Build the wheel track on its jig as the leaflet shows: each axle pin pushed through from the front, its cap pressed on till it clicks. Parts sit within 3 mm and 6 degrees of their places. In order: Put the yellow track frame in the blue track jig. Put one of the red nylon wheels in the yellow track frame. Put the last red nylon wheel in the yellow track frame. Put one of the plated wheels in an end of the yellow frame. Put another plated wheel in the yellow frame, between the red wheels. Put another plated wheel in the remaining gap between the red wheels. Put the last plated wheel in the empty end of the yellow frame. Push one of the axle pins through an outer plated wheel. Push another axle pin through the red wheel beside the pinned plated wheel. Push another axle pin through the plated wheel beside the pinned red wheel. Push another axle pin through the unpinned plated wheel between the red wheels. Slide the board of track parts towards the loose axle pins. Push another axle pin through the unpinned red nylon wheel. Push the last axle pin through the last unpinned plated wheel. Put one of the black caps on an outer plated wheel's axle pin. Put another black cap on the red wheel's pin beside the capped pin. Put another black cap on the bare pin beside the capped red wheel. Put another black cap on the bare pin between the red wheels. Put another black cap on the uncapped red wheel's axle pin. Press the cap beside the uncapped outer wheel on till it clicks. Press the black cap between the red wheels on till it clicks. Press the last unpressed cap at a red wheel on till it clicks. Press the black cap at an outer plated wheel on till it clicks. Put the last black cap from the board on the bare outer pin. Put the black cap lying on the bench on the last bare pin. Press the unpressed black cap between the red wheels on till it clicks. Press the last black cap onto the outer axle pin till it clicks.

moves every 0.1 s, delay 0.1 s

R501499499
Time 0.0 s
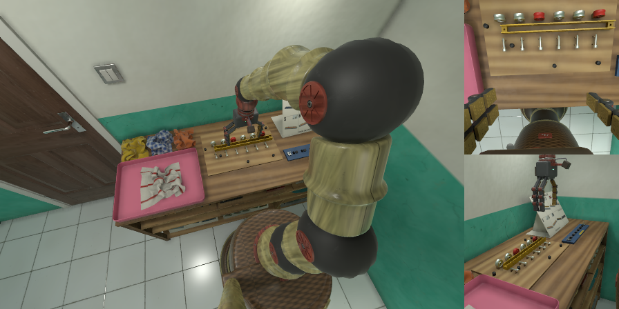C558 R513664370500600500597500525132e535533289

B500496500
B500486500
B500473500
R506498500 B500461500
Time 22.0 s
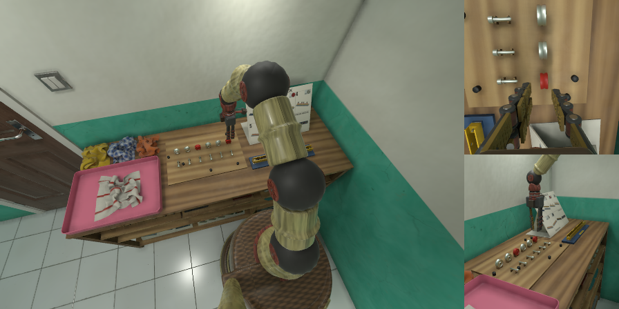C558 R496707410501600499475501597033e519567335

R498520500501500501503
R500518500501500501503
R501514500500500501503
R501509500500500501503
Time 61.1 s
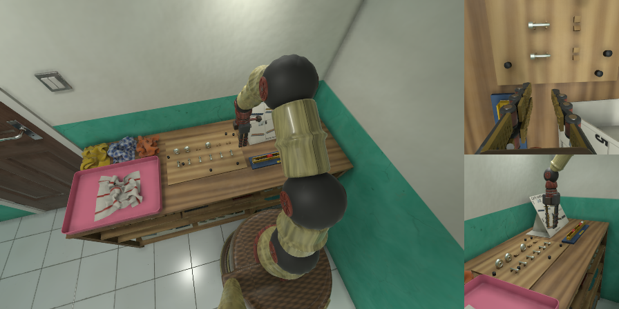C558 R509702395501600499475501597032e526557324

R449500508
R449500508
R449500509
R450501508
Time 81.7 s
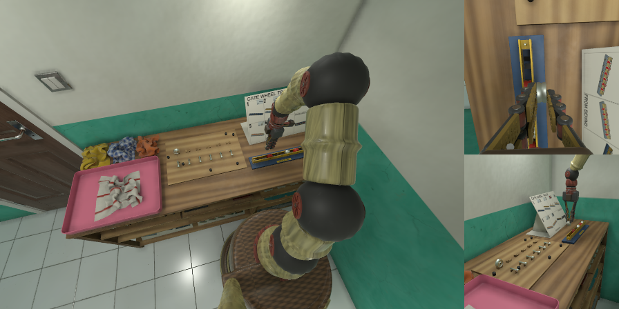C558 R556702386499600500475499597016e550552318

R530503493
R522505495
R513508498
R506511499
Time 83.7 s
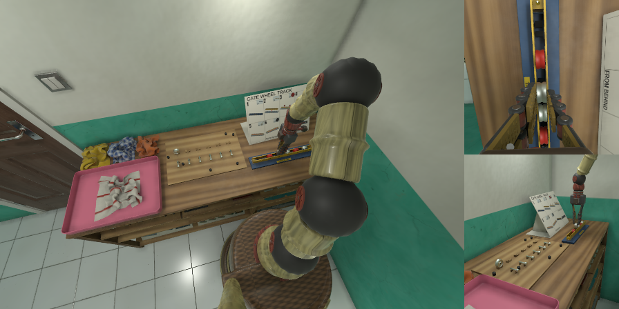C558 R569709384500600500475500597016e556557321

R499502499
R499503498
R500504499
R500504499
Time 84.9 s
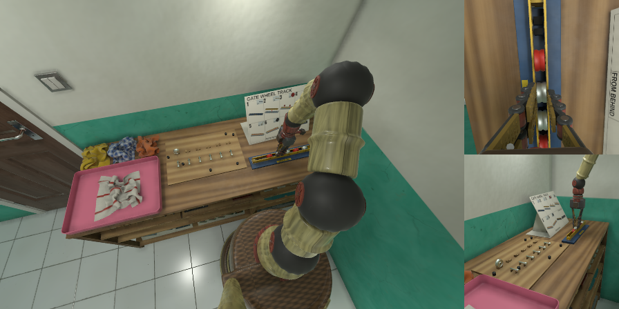C558 R569715384500600500475500597016e557560325

R499500499
R499500499
hold
hold
R500498499
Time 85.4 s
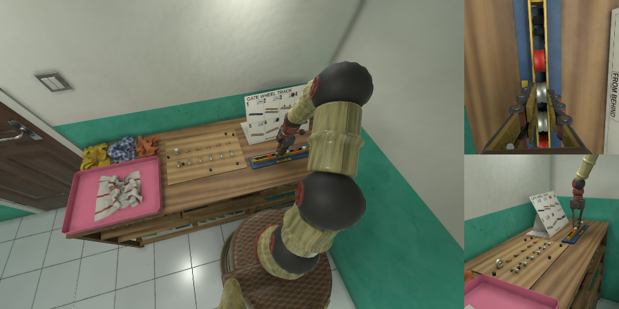C558 R569715385500600500475500597016e557561325

hold
hold
R499498499
hold
hold
R499498499500500500516
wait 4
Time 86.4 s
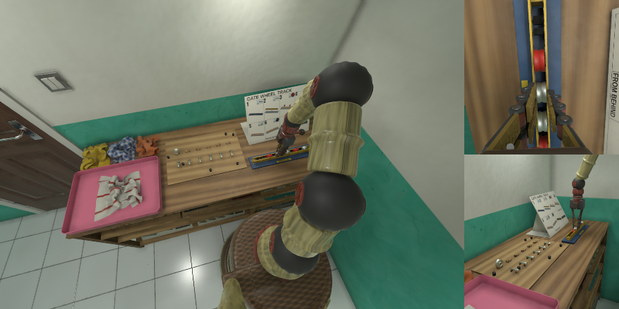C558 R569715385500600500475500597016e556561325

hold
hold
hold
hold
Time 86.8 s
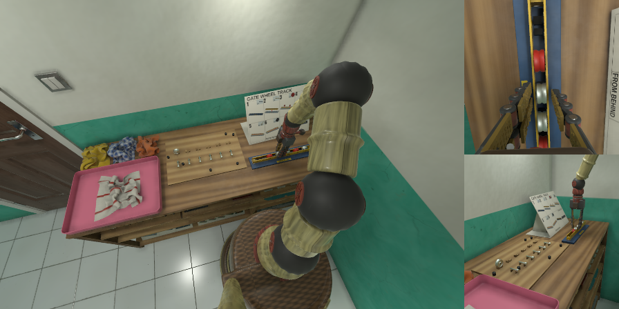C558 R569715385500600500475500597032e557560325

hold
R500492499
R499485499
R499477499
R496475498
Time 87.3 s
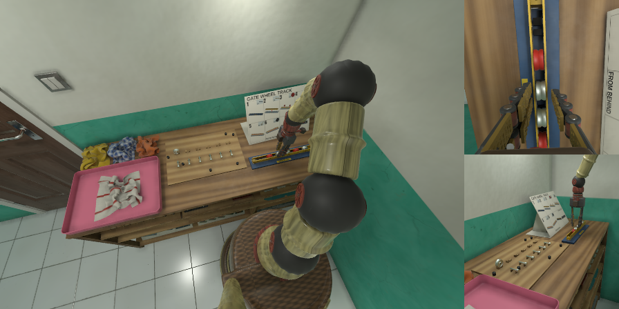C558 R569710384500600500475500597032e556557322

R487475501
R476480503
R463487506
R454494507
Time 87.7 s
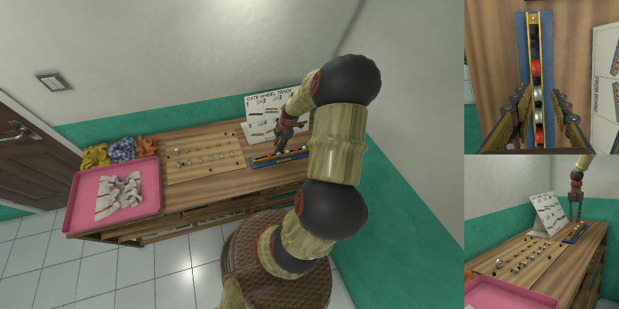C558 R559702387500600500475500597032e550553319

R450496509
R450496508
R450496506
R449497504
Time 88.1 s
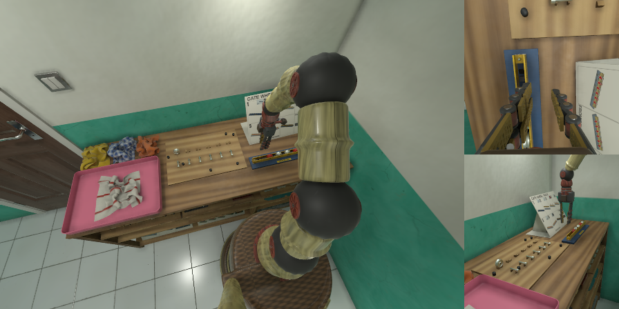C558 R538701390501600500475501597032e540553320

R449498502
R450499500
R450499500
R450500500
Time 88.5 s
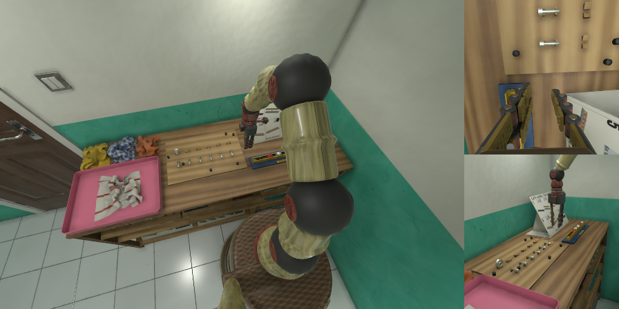C558 R516701391501600500475501597032e530555321

R450500499
R450500499
R450500499
R449500500
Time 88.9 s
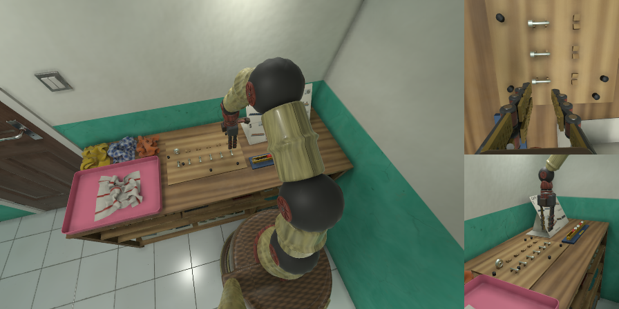C558 R494702391501600500475501597032e519557322

R450500500
R450500499
R451500499
R451499499
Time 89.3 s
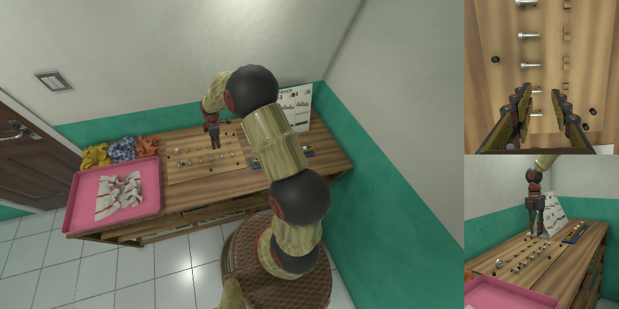C558 R472702391501600500475501597032e508561323

R451499499
R451500499
R452500499
R452499500
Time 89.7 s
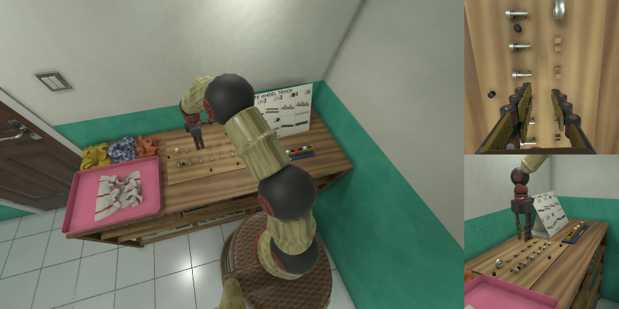C558 R451703391501600500475501597032e497567323

R452499500
R451499500
R453500499
R457502499
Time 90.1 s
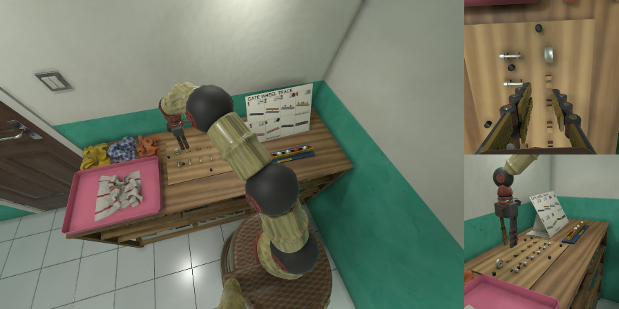C558 R429703391501600499475501597032e486575324

R468507499
R479513499
R491518500
R498520500
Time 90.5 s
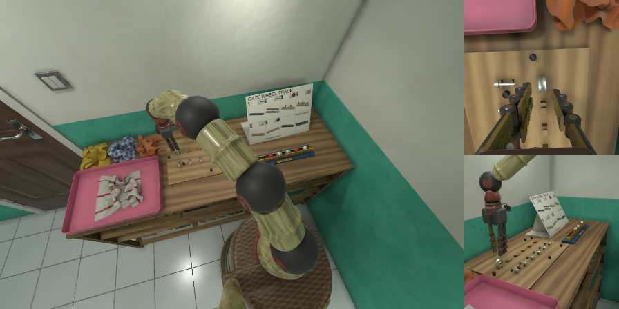C558 R419709391501600499475501597032e480583326

R501518499
R501514498
R501508499
R502505499
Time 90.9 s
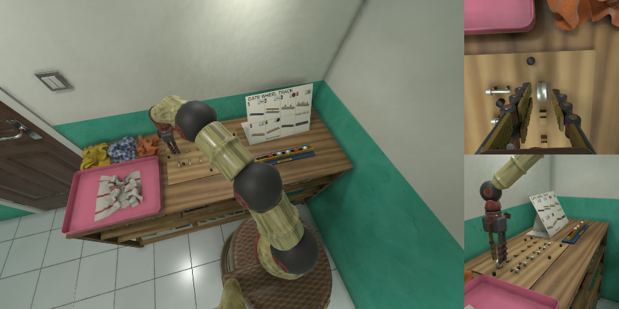C558 R418716391500600500475500597032e479587327

hold
hold
R501498499
hold
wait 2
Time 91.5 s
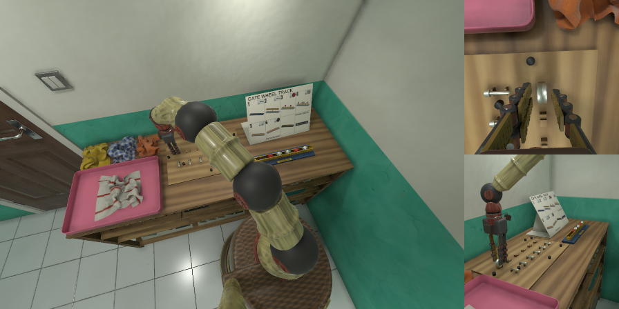C558 R419717391500600500475500597032e478588327

R502497499
R503497499
hold
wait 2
R500499499
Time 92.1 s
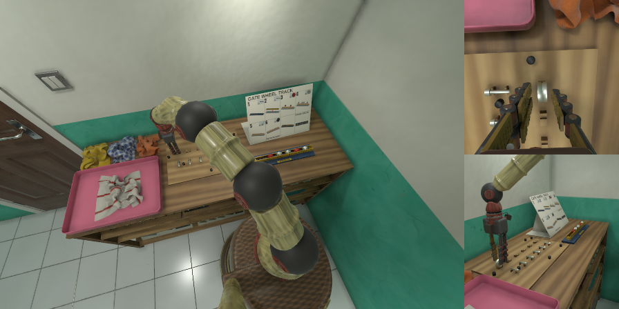C558 R419717391500600500475500597032e479587327

R499499499500500500476
hold
hold
hold
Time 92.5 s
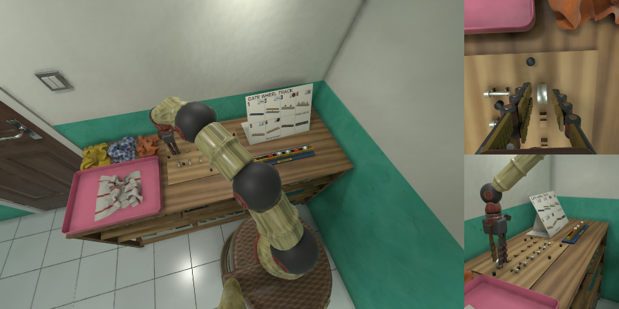C558 R418717391500600500475500597027e478588327

hold
hold
hold
hold
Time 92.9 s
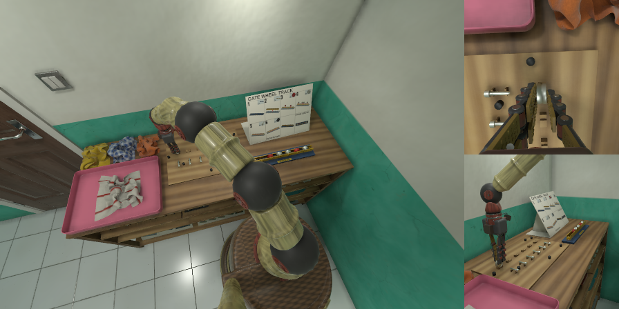C558 R418717391500600500475500597016e478588327

hold
hold
R501494499
R501490499
R501482499
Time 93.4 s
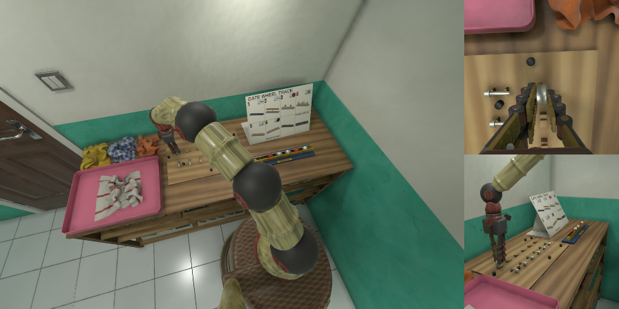C558 R418716391500600500475500597016e479587327

R503477499
R508474499
R515475498
R529482496
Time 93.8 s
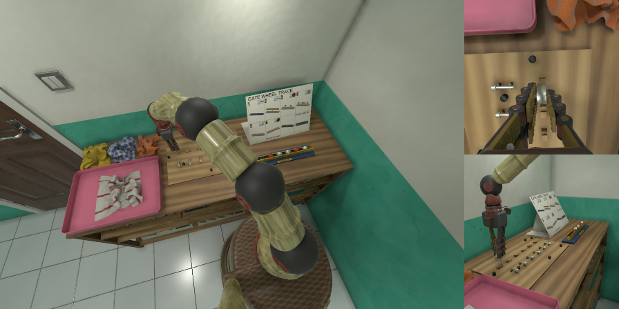C558 R421707391500600500475500597016e482580325

R542490495
R550495495
R552496495
R552497494
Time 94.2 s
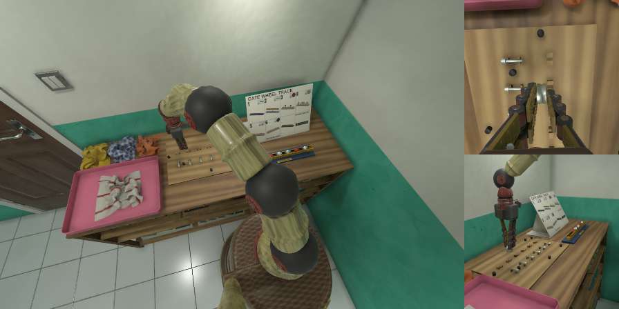C558 R438704389499600500475500597016e493570323

R552497493
R552496493
R552496494
R552497494
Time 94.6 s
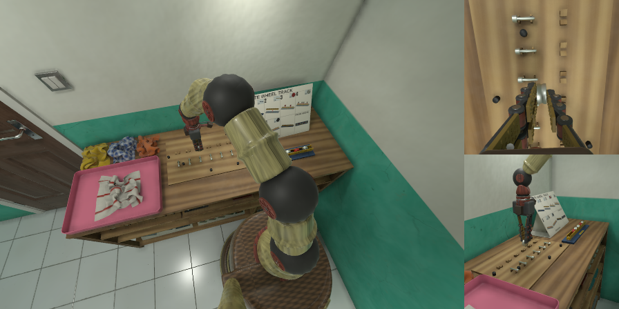C558 R460703387499600500475500597016e504562321

R551496494
R551496493
R551496494
R551497494
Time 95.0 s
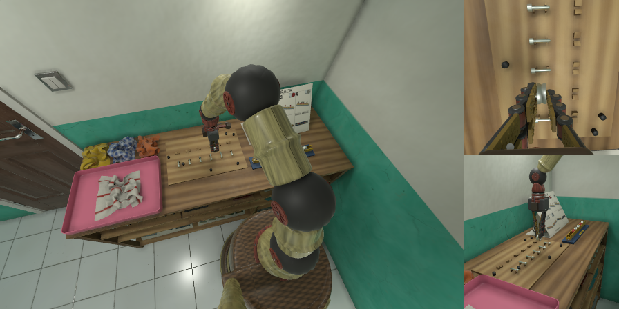C558 R482703384499600500475500597016e515556318

R551497494
R551496494
R551496494
R551496495
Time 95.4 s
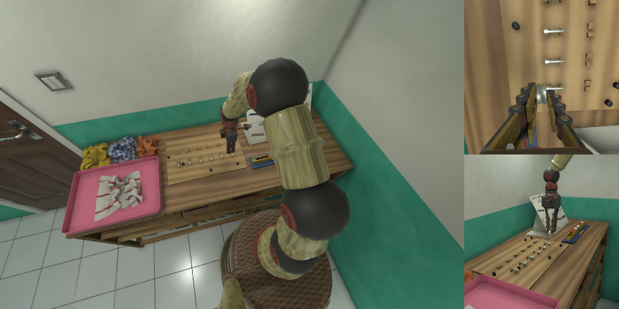C558 R503702382499600500475500597016e526552316

R550496495
R549497495
R548497494
R544497495
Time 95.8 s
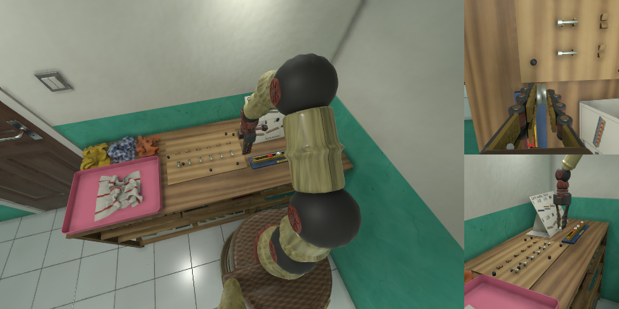C558 R524701379499600500475500597016e536550314

R539498495
R531501496
R523505497
R514510498
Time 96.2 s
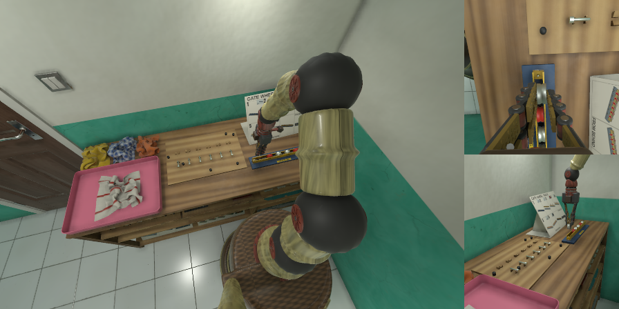C558 R540702378499600500475500597016e542550314

R506512500
R503509501
R502505500
R501502499
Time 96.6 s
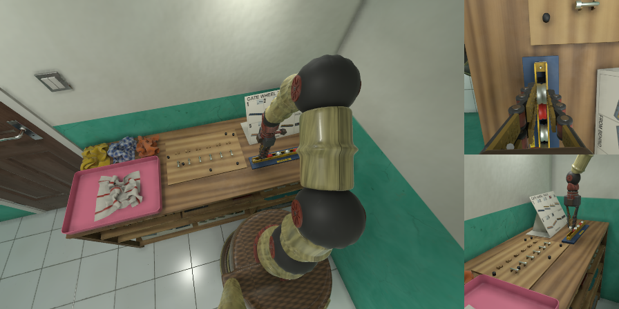C558 R543707378500600499475501597016e543553316

hold
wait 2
R500498499
hold
R499498499
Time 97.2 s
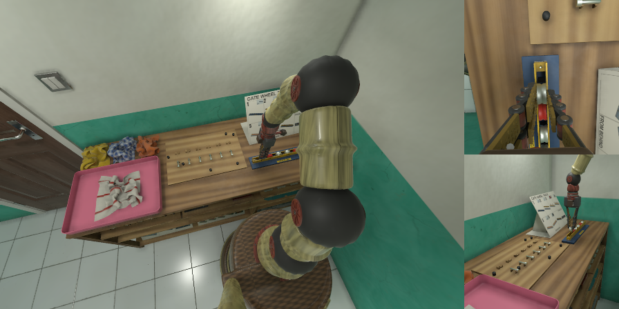C558 R543707378500600500475500597016e543553317

hold
hold
hold
R500499499
R499501498
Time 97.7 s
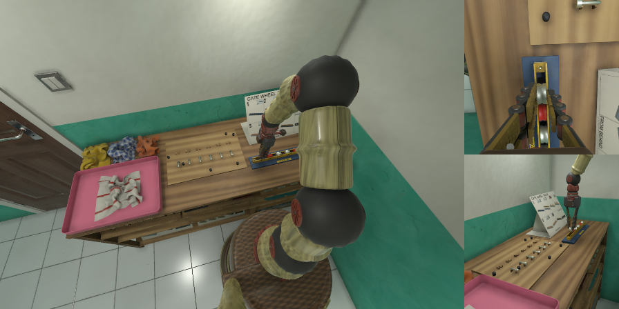C558 R542708378500600500475500597016e542553317

R498502498
R499502499
R500503499
R501504499
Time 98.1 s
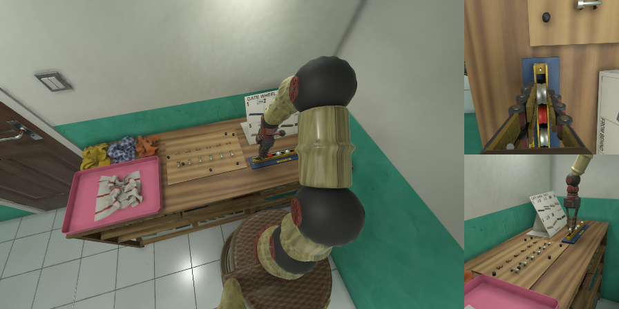C558 R542709378500600500475500597016e542554318

R501504499
R501504499
R500504498
R500504498
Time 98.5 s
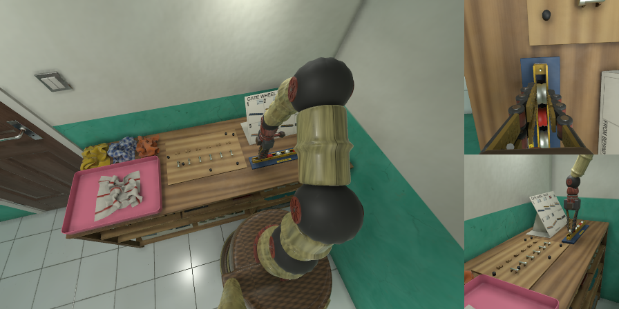C558 R542712378500600499475501597016e542555319

R500503499
R500503500
R500503500
R500503499
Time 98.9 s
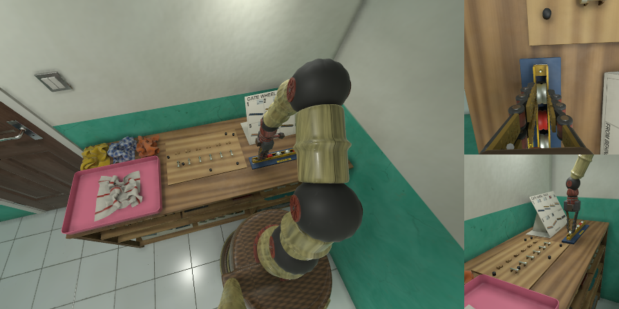C558 R542714378500600499475501597016e542557321

R500501499
R501500499
R501500499
R500501499
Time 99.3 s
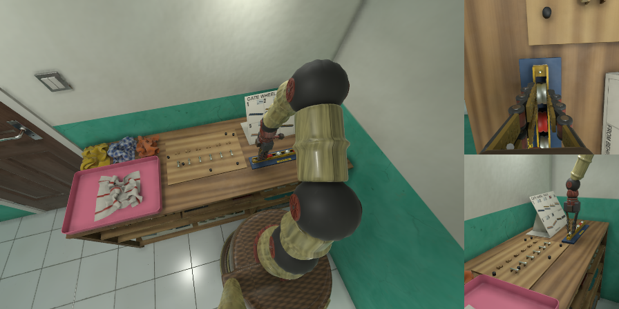C558 R542715378500600500475500597016e542557321

hold
R500499499
hold
hold
R500499499500500500516
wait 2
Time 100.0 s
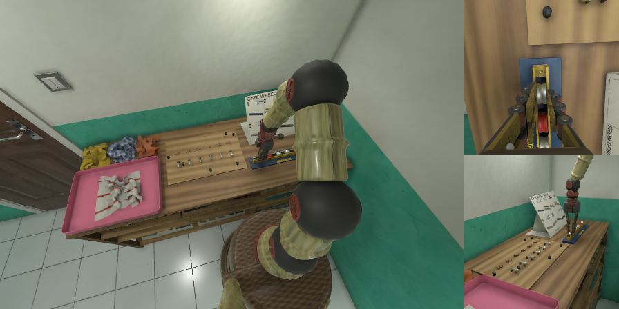C558 R542716378500600499475501597016e542558322

hold
hold
hold
hold
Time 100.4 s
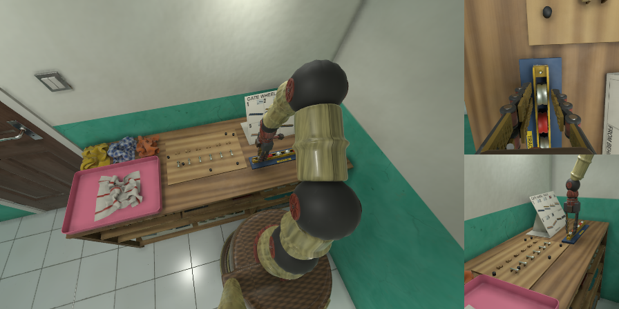C558 R542716378500600499475501597032e542558322

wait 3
R500493499
R500486499
R500478499
R499475499500502500500
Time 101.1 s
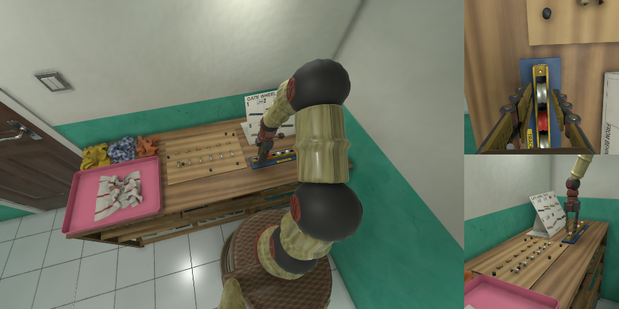C558 R542712377500600499475501597032e542554318

R495479500500506500500
R490487501500511500503
R486494502500515500503
R484498503500518500503
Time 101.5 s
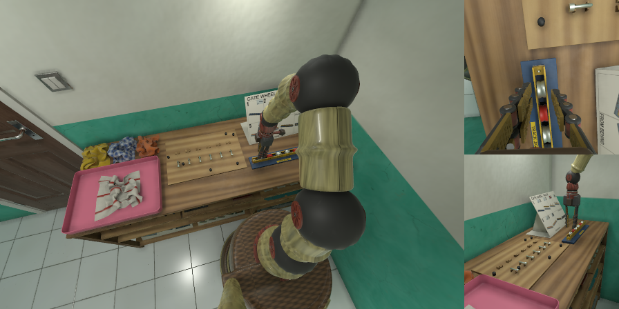C558 R539705378500600500487500599032e540551315

R483500502500519501503
R483501502500518501503
R484501502500518500497
R483500502500519500500
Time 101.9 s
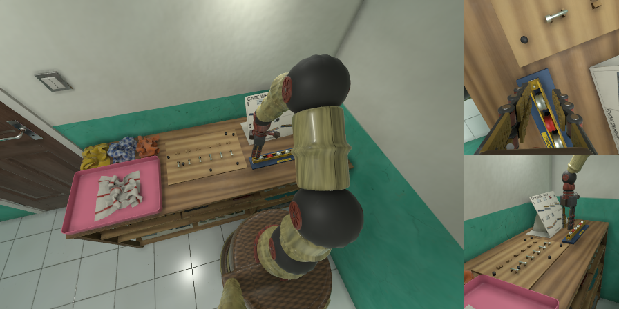C558 R531706379500600500514500599035e537553317

R483500502500519501500
R483500503500519501500
R484500503500518500500
R484500502500518500500
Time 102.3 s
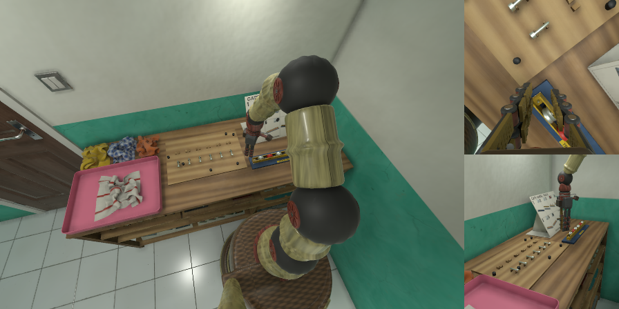C558 R524706381500600499542500591030e533554318

R483500502500519501500
R483500502501519501497
R484500502501518500500
R484501502500518500500
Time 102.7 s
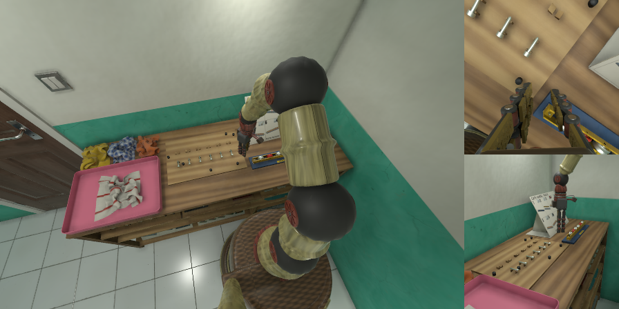C558 R516707382500600500566500575030e529555319

R484501503500519501500
R484500502500519501500
R484499502500519501500
R484500502500518500500
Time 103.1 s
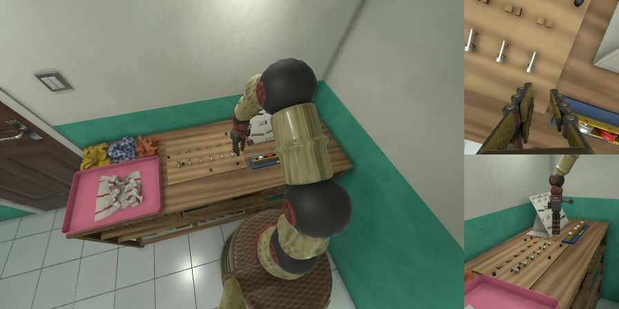C558 R509708384500600500584500554027e526556320

R485501502500517500500
R486503502500516501503
R490509502500513501503
R494516501500508501503
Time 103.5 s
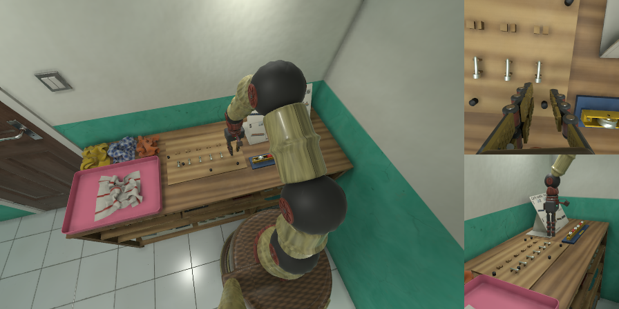C558 R502709385500600500595500531027e522559322

R498521500500504500503
R500521499501502500495
R501519499
R501515499
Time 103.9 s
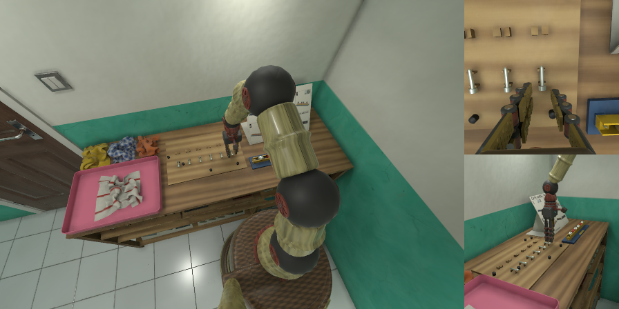C558 R501719385500600500597500525030e520565327

R501510499500499501505
R501505499
R502501499500500500500
hold
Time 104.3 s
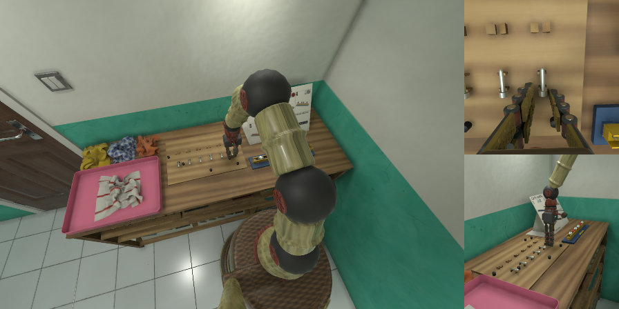C558 R501723385499600500597501525025e520567329

hold
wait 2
R501499500
hold
hold
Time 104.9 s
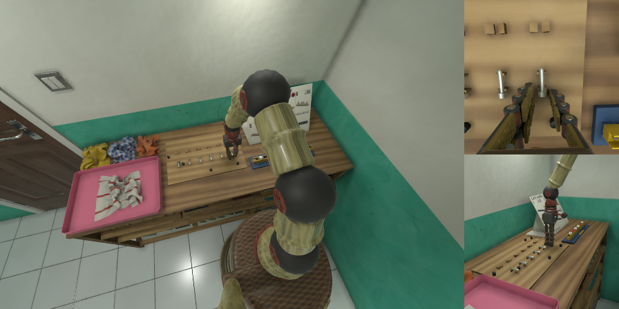C558 R501724385500600500597500525025e520567329

hold
R502498500
R502498500500500500482
hold
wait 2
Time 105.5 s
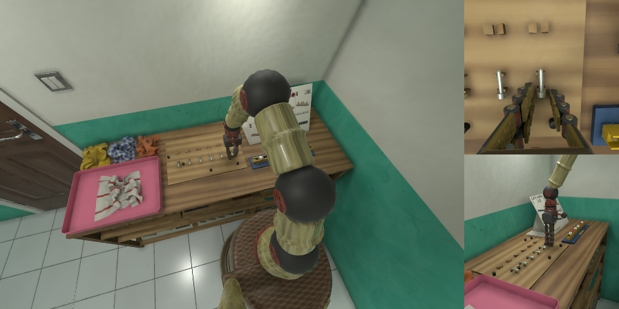C558 R501723385500600500597500525025e520567329

hold
hold
hold
hold
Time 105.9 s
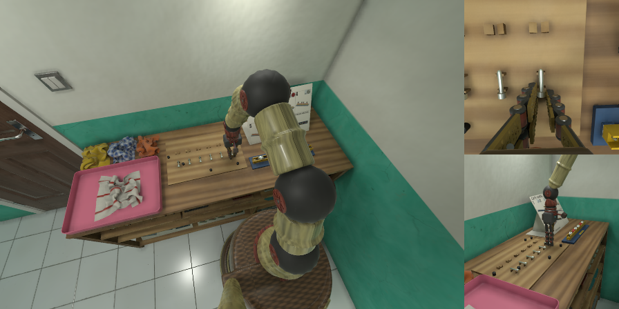C558 R501723385500600500597500525013e520567329

hold
hold
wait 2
R502496499
R502493499
